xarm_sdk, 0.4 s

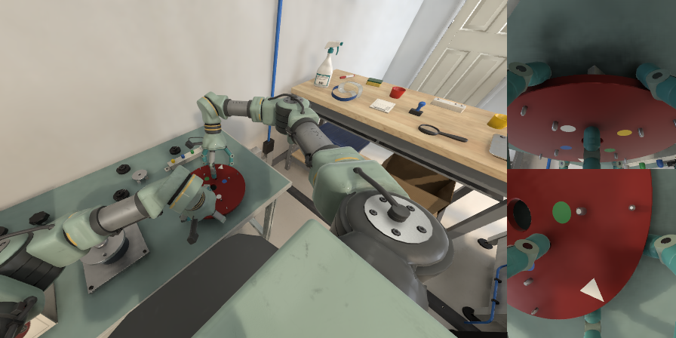R 531 -247 39, -28 25 -93, 69 -62 -38, 88, tips 0 -50 146, 44 28 147, -45 28 147. L 395 -127 38, 24 -21 -95, 22 96 -16, 84, tips 0 53 147, 45 -23 147, -40 -22 146. Base. Camera 89 -55 539, 51 -45 -74, -66 -75 0
right.set_servo_cartesian([530.9, -247.0, 38.8, -157.8, 0.0, 48.2])
right.set_gripper_position(525)
right.move_thumb(0.0, -50.3, 146.1)
right.move_index(44.4, 28.2, 146.7)
right.move_middle(-44.8, 27.8, 146.7)
left.set_servo_cartesian([395.5, -126.8, 37.5, -170.3, 16.3, 170.1])
left.set_gripper_position(500)
left.move_thumb(0.0, 53.3, 146.9)
left.move_index(44.8, -23.1, 147.0)
left.move_middle(-39.7, -22.4, 146.4)
base.move(0.0, 0.0, 0.0)

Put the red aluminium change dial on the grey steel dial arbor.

right.set_servo_cartesian([511.3, -243.4, 96.7, -157.5, 0.1, 33.4])
right.set_gripper_position(428)
right.move_thumb(0.0, -50.5, 146.1)
right.move_index(40.4, 15.2, 145.9)
right.move_middle(-39.6, 17.9, 145.9)
left.set_servo_cartesian([415.1, -99.0, 95.7, -170.2, 16.5, 155.0])
left.set_gripper_position(416)
left.move_thumb(0.0, 42.7, 145.8)
left.move_index(33.1, -19.1, 145.0)
left.move_middle(-34.2, -19.0, 145.6)
base.move(-0.1, -0.1, 0.0)
